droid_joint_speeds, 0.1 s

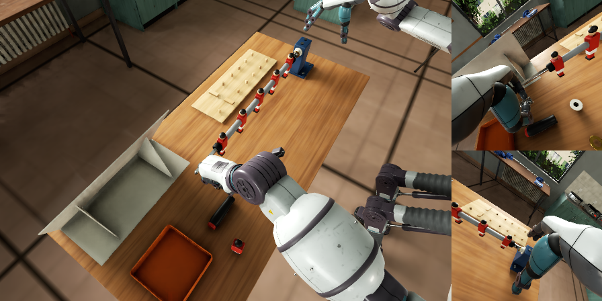R joints 112 33 -48 120 56 -115 63, 689 -75 1064, 0 0 -100, 100 0 0, 119, tips 21 -14 152, 30 130 154, 6 130 155. L joints -17 91 60 102 82 -61 16, 691 604 943, 1 0 -100, -100 -1 -1, 4, tips 24 -40 133, 27 -73 136, 9 -55 79. Torso joints 289. Camera 502 851 1619, 30 -45 -84, -82 -57 1

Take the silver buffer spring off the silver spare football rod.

[0.00, 0.00, 0.00, 0.00, 0.00, 0.00, 0.00, 0.00, 0.000, 0.000, 0.000, 0.000, 0.000, 0.000, 0.000, 0.000, 0.000, 0.12, -0.20, 0.00, 0.70, -0.29, -0.24, 0.55, 1.00, 0.000, 0.000, 0.000, 0.000, 0.000, 0.000, 0.000, 0.000, 0.000, 0.000]
